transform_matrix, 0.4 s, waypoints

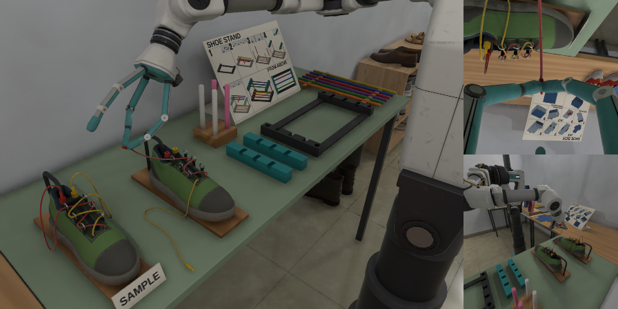R 530 114 1044, -11 68 -73, -91 22 34, 61, tips 0 -4 199, 4 4 199, -87 50 198. Camera -10 487 1419, 51 -67 -54, -80 -61 1
matrix: -0.393 -0.913 -0.111 0.530 -0.701 0.220 0.678 0.114 -0.595 0.344 -0.727 1.044; gripper: 0.061; thumb: 0.000 -0.004 0.199; index: 0.004 0.004 0.199; middle: -0.087 0.050 0.198

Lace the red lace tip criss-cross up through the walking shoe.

matrix: -0.396 -0.909 -0.129 0.525 -0.658 0.183 0.731 0.147 -0.641 0.374 -0.670 1.073; gripper: 0.059; thumb: 0.000 0.002 0.197; index: -0.002 -0.005 0.195; middle: -0.088 0.050 0.197
